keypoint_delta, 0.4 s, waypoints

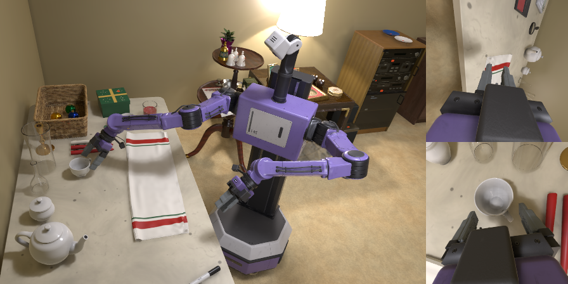R -447 1057 1205, -54 75 -38, -58 0 82, 94. L 134 967 903, -67 66 -34, -65 -74 -15, 24. Camera 1119, 6 60 80, 99 -10 0

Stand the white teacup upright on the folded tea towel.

R461512472498500500498499500 L500500500500500500500500500
